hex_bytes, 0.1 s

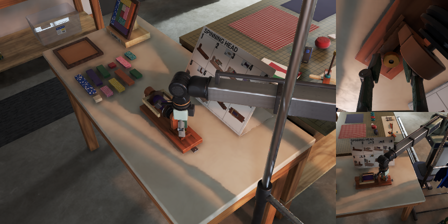R -8 953 881, 0 100 0, 22 0 98, 37. Camera 1011, -5 70 72, 100 7 0

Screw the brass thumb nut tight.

8008008008007FE5569C1
